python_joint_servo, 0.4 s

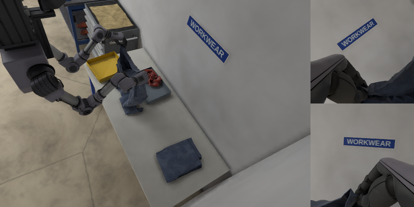R joints 21 -2 112 22 -64 17, 632 -166 1395, 45 55 -70, 88 -14 45, 0, tips 11 38 123, 20 48 125, 5 50 127, -11 47 122, -28 48 109. L joints 27 -11 110 10 -76 -18, 633 155 1396, 44 -16 -88, -83 31 -47, 0, tips 11 -41 123, 21 -49 125, 5 -51 127, -11 -47 122, -28 -48 109. Torso joints 793. Base. Camera 106 -964 2415, 39 43 -81, 86 -48 16
right.servo_j([0.372, -0.034, 1.956, 0.383, -1.109, 0.293])
right.gripper.move(0.000)
right.move_thumb(0.011, 0.038, 0.123)
right.move_index(0.020, 0.048, 0.125)
right.move_middle(0.005, 0.050, 0.127)
right.move_ring(-0.011, 0.047, 0.122)
right.move_little(-0.028, 0.048, 0.109)
left.servo_j([0.479, -0.189, 1.926, 0.169, -1.327, -0.313])
left.gripper.move(0.000)
left.move_thumb(0.011, -0.041, 0.123)
left.move_index(0.021, -0.049, 0.125)
left.move_middle(0.005, -0.051, 0.127)
left.move_ring(-0.011, -0.047, 0.122)
left.move_little(-0.028, -0.048, 0.109)
torso.move(0.793)
base.move(0.000, 0.000, 0.000)

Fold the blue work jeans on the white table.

right.servo_j([0.373, -0.037, 1.956, 0.380, -1.111, 0.293])
right.move_thumb(0.020, 0.073, 0.105)
right.move_index(0.019, 0.028, 0.115)
right.move_middle(0.005, 0.036, 0.119)
right.move_little(-0.029, 0.048, 0.109)
left.servo_j([0.480, -0.185, 1.927, 0.171, -1.328, -0.312])
left.move_thumb(0.020, -0.075, 0.105)
left.move_index(0.019, -0.028, 0.114)
left.move_middle(0.005, -0.039, 0.120)
left.move_ring(-0.011, -0.048, 0.122)
left.move_little(-0.029, -0.049, 0.110)
base.move(0.000, -0.040, 0.000)
